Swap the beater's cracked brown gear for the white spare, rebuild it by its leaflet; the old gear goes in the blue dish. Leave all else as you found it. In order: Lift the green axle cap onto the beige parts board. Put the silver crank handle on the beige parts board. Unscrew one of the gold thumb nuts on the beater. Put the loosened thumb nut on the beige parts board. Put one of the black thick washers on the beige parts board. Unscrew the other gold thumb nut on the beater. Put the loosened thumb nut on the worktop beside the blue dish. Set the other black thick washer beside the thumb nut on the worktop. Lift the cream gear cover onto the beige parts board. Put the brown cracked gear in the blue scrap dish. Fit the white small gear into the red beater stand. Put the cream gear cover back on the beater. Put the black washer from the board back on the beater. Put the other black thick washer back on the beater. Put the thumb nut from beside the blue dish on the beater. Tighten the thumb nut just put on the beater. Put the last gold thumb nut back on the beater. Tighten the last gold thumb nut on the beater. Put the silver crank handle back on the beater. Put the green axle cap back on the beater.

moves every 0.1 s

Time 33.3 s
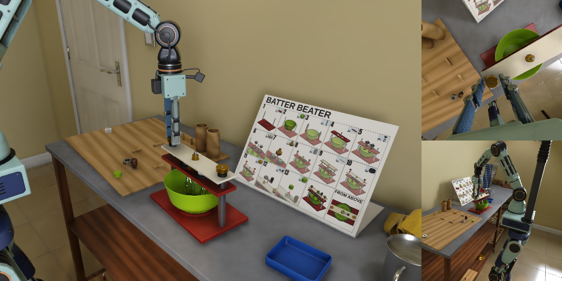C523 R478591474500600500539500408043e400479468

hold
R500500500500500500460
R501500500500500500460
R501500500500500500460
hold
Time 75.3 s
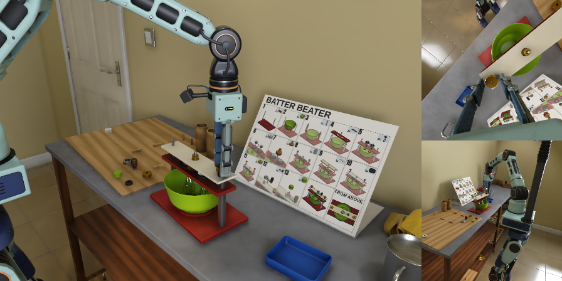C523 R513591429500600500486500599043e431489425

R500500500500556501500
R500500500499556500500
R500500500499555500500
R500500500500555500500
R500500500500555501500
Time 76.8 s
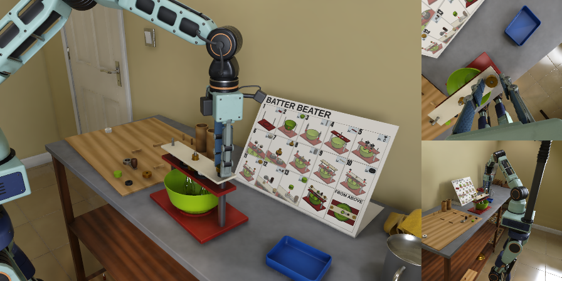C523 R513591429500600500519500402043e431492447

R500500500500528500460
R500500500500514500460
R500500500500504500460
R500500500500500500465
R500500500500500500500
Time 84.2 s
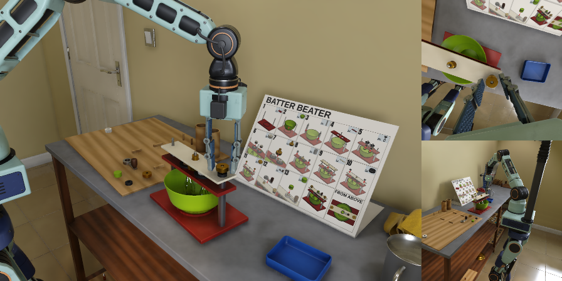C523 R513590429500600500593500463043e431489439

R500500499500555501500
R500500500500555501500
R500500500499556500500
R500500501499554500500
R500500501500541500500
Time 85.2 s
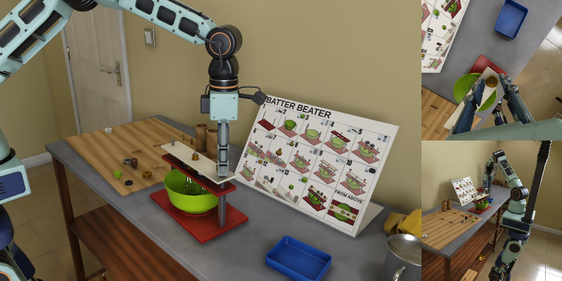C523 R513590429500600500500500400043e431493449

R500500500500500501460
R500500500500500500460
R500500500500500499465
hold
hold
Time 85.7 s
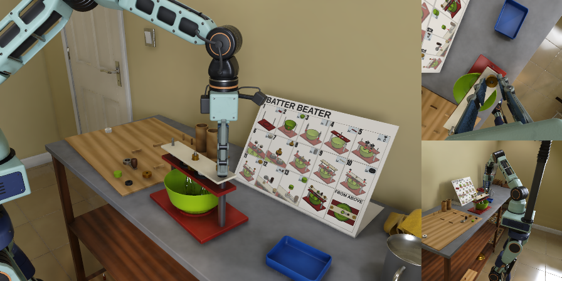C523 R513590429500600500500500400031e431493449

hold
hold
R500500500500477500500
R500500500500453500500
R500500500500444500500
R500500500500445500500
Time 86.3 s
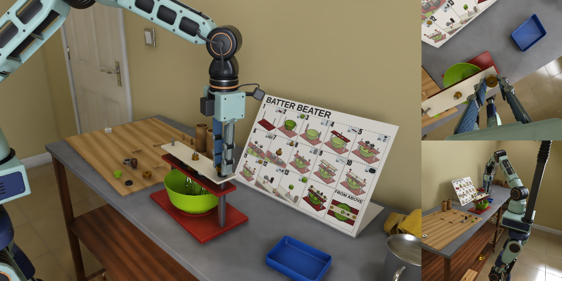C523 R513590429500600500553500415031e431491445

R500500500500446500500
R500500500501445500500e499495482
R500500500501444500500
R500500500501444500500
R500500500501445500500
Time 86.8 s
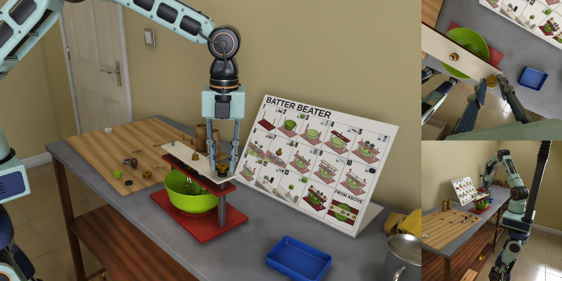C523 R513590429500600499600500502031e431489437

R500500500501445500500
R500500500501444500500
R500500500501444500500
R500500500501445500500
R500500500501445500500
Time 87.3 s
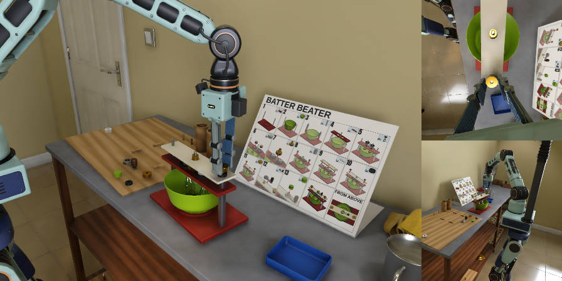C523 R513590429500600499549501587031e431489430

R500500500501445500500
R500500500501444500500
R500500500501445500500
R500500500501445500500
R500500500501444500500e500502482
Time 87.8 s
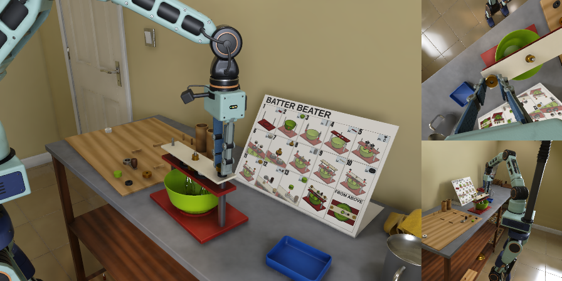C523 R513590429500600499450501586031e431489424

R500500500501444500500
R500500500501444500500
R500500500501444500500
R500500500501445500500
R500500500501445500500
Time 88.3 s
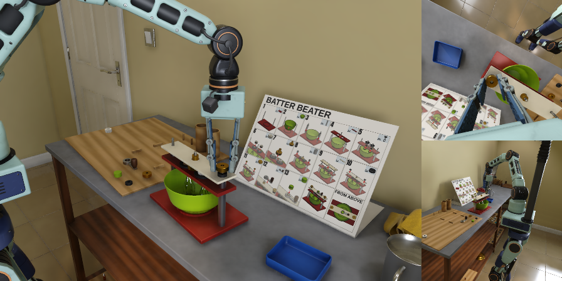C523 R513590429500600499400500510031e431490416

R500500500501445500500
R500500500501445500500
R500500500500444500500
R500500500500444500500
R500500500500445500500e502508483
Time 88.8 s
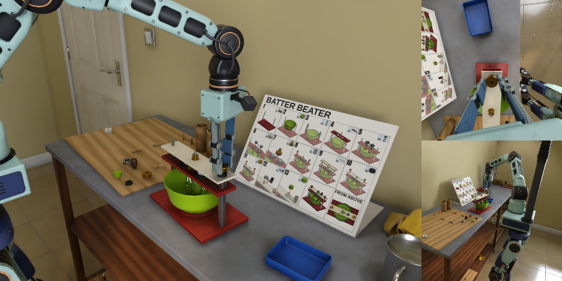C523 R513590429500600500450500413031e432492409

R500500500500447500500
R500500500500458500500
R500500500500472500514
R500500500500486500512
hold
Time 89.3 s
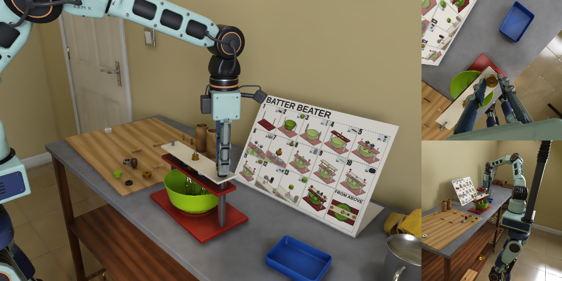C523 R513590429500600500514500401039e433495403

hold
hold
hold
R500500500500523500500
R500500500500546500500
R500499501500555500500
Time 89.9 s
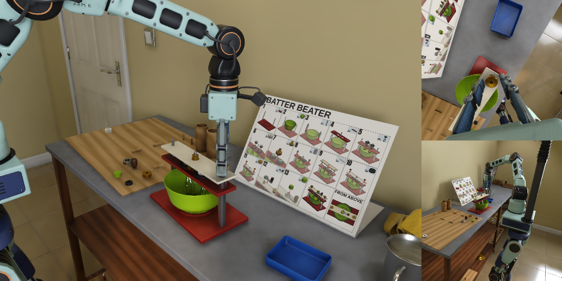C523 R513590429500600500481500402043e432494406

R500500501500556500500
R500500500500556500500
R499500500500556501500
R500500500500556501500
R501500500500554500500
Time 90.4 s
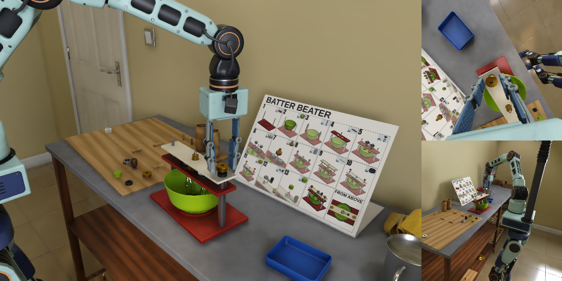C523 R513590429500600500405500468043e432491414

R500500500500554500500
R499500500500555501500
R500500500499556501500e500499511
R501500500499556501500
R500500500500555500500
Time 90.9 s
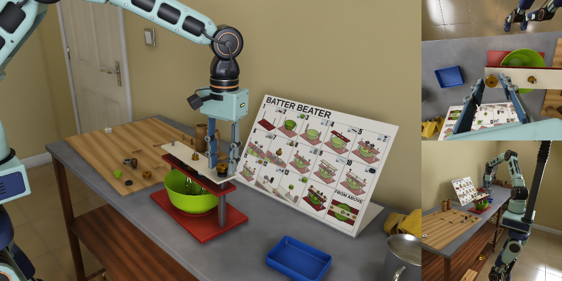C523 R513590429500600500424500565043e431489420

R500500500500556500500
R500500500500556500500
R500500500500555501500
R500500500500554501500
R500500500499554500500
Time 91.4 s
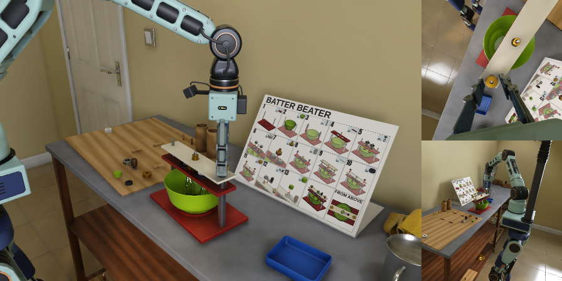C523 R513590429500600501518499598043e431489428

R500500500499555500500
R500499500500556500500
R500500500500556501500
R500500500500554501500
R500500500500555500500
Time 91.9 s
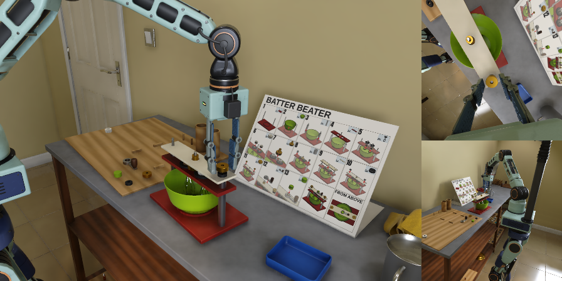C523 R513590429500600500590500544043e431489435

R500500500499555500500e500501511
R500501500499556500500
R500501500500556500500
R499500500500555500500
R500499500500556501500
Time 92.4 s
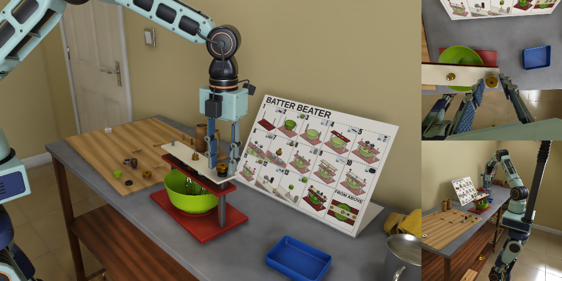C523 R513590429501600500577500436043e431490442

R500500500500556501500
R500501500500553500500
R500500500499542500500
R500499500499528500500
R500500501500514500500
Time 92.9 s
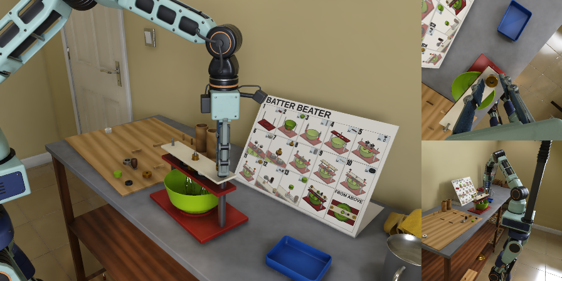C523 R513590429500600500504500400043e431492449

hold
hold
R500500500500500500460
R500500500500500500460
R500500500500500500460
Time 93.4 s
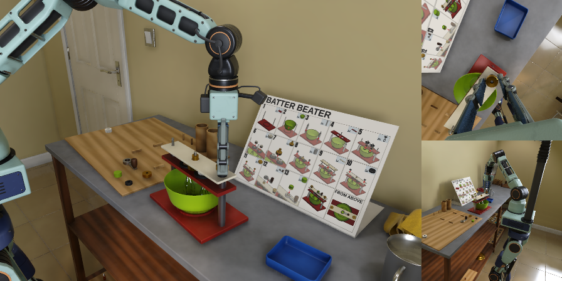C523 R513590429500600500500500400031e431492449

hold
hold
hold
hold
hold
R500500500500476500500
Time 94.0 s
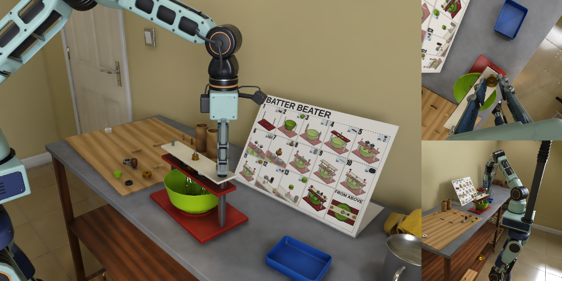C523 R513590429500600500500500400031e431492449

R500500500500453500500
R500500500500446500500
R500500500500446500500
R500500500500444500500
R500500500501444500500
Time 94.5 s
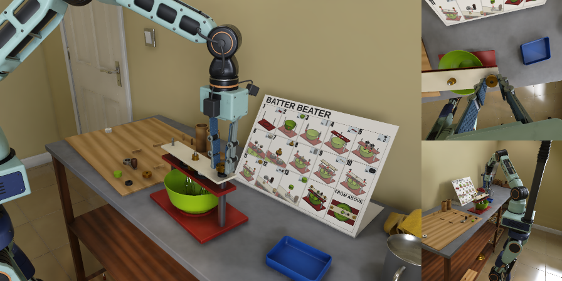C523 R513590429500600500582500443031e431490442

R500500500501444500500
R500500500501445499500
R500500500501444500500e499497482
R500500501501445500500
R500500500501444499500
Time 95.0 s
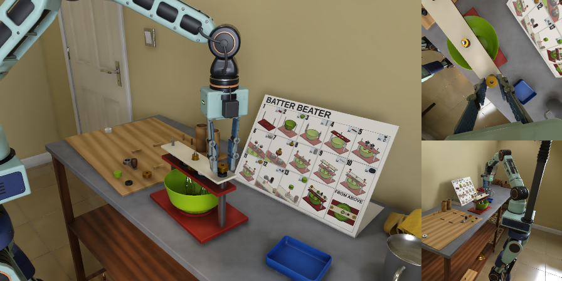C523 R513590429500600500595500532031e431489434

R500500500501444500500
R500500500501445500500
R500499500501445499500
R500499500501444499500
R500499500501444500500
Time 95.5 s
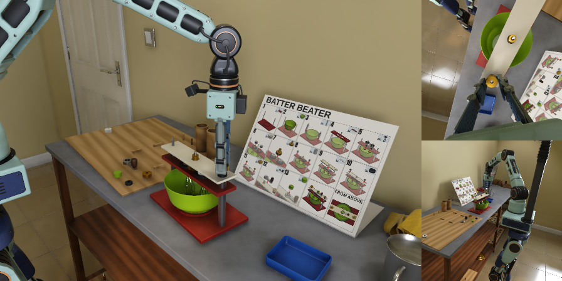C523 R513590429500600499509501600031e431488427

R500499500501445500500
R500499500501445500500
R500499500501445500500
R500499500501445500500
R500499500501444500500e501503482
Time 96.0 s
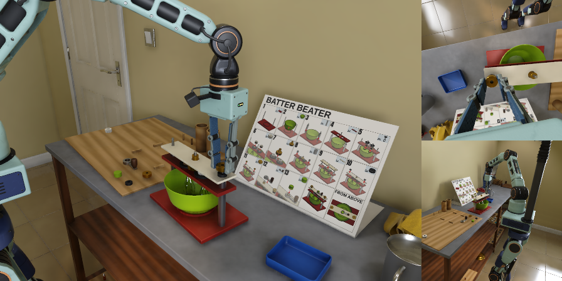C523 R513590429500600499419501559031e431489421

R500499500501444500500
R500499500501444500500
R500499500501444500500
R500499500501444500500
R500499500500445500500
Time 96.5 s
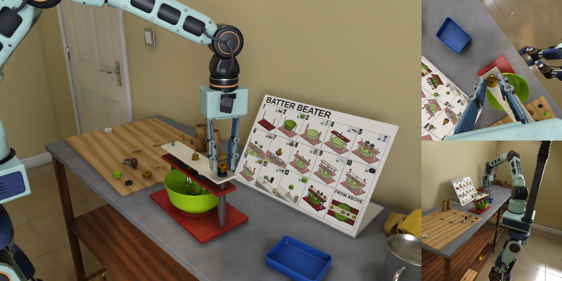C523 R513590429500600500409500458031e431491413

R500499500500446500500
R500498500500444500500
R500498500500444500500
R500498500501446500500
R500499500501459500500e501507487
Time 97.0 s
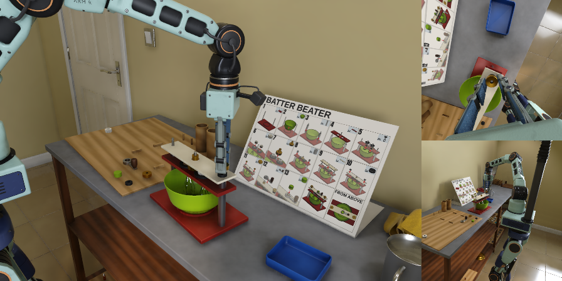C523 R513590429500600499479499402031e432494406

R500501500500473500500
R500501500500486500500
hold
hold
R500490500
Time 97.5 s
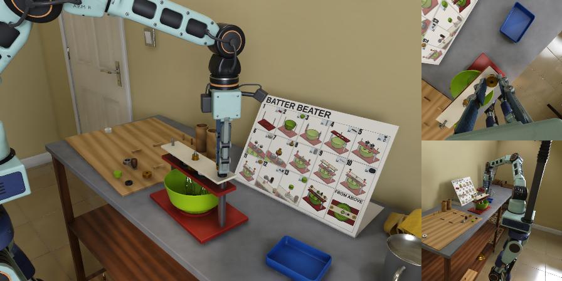C523 R513590429500600500514500401031e433495403

R500482500
R499485500
hold
hold
hold
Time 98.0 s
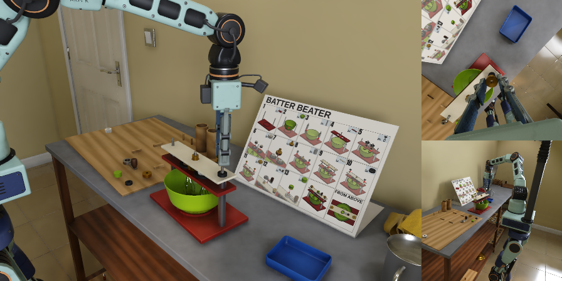C523 R513585429500600500514500401031e431493404

R503493491500503500500
R507488481500507500500
R511491466500514500500
R515500455500520500500
R516513454500520500500
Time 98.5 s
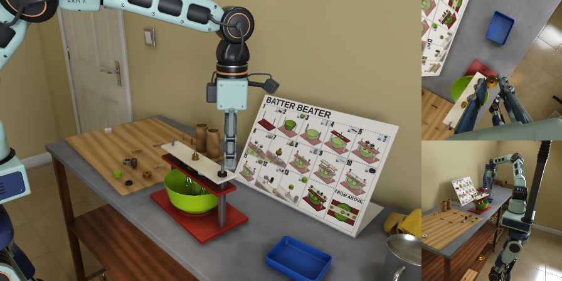C523 R516581418500600500498500400031e432496401

R514526460500517500500
R511538466499514500500
R510544469499513499500
R510546472499512499500
R509546473500512499500
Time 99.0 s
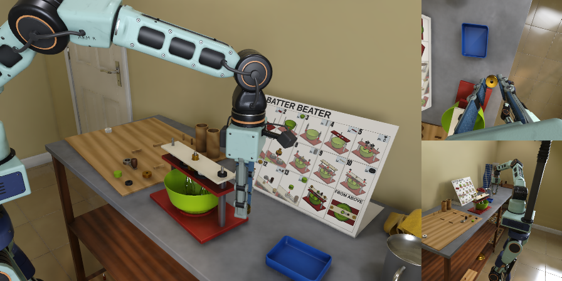C523 R523599398499600500469500405031e439509395

R509546473500512499500
R509546472499511499500
R509545475499510500500
R508541479500509500500
R505532488500506499500
